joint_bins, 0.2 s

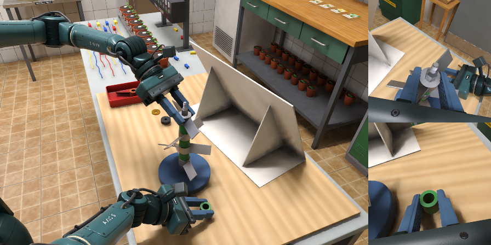R joints 71 2 -119 66 1 -43 -70, 607 63 32, 81 30 -50, 34 -94 0, 25. L joints 56 60 -60 105 -101 39 -6, 563 194 227, 60 -56 -57, -69 -73 0, 29. Torso joints 504. Camera 525 -356 656, 5 77 -63, 100 -6 0

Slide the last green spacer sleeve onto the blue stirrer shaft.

128 128 128 128 128 128 128 1 127 128 128 127 128 127 127 0 128
